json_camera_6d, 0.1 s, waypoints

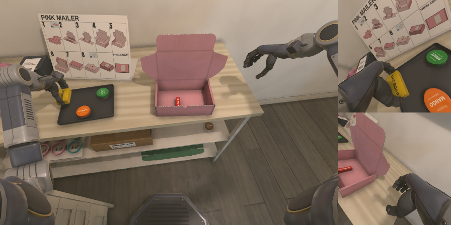R 336 -171 620, -21 56 80, -45 -78 43, 51, tips 15 14 124, 21 80 125, 4 80 125, -13 81 122, -28 83 109. L -470 -79 687, 0 57 82, 23 80 -55, 69, tips 15 -3 124, 23 -87 126, 6 -87 125, -10 -43 56, -22 -42 51. Base. Head 0 55. Camera 594, 0 -57 -82
{"right": {"position": [0.336, -0.171, 0.620], "rotation": [-0.868, 0.272, -0.415, -0.451, -0.781, 0.432], "gripper": 0.051, "thumb": [0.015, 0.014, 0.124], "index": [0.021, 0.080, 0.125], "middle": [0.004, 0.080, 0.125], "ring": [-0.013, 0.081, 0.122], "little": [-0.028, 0.083, 0.109]}, "left": {"position": [-0.470, -0.079, 0.687], "rotation": [0.973, -0.192, 0.132, 0.233, 0.801, -0.552], "gripper": 0.069, "thumb": [0.015, -0.003, 0.124], "index": [0.023, -0.087, 0.126], "middle": [0.006, -0.087, 0.125], "ring": [-0.010, -0.043, 0.056], "little": [-0.022, -0.042, 0.051]}, "base": [0.000, 0.000, 0.000], "head": [0.002, 0.966]}

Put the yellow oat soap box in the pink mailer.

{"right": {"position": [0.336, -0.170, 0.620], "rotation": [-0.863, 0.283, -0.418, -0.462, -0.778, 0.426], "gripper": 0.052, "thumb": [0.015, 0.013, 0.124], "index": [0.020, 0.081, 0.125], "middle": [0.004, 0.079, 0.125], "ring": [-0.013, 0.082, 0.122], "little": [-0.028, 0.084, 0.109]}, "left": {"position": [-0.417, -0.082, 0.677], "rotation": [0.973, -0.191, 0.130, 0.231, 0.800, -0.554], "gripper": 0.054, "thumb": [0.016, -0.027, 0.123], "index": [0.023, -0.074, 0.125], "middle": [0.006, -0.075, 0.124], "ring": [-0.010, -0.043, 0.056], "little": [-0.022, -0.042, 0.051]}, "base": [0.000, 0.000, 0.000], "head": [0.003, 0.966]}
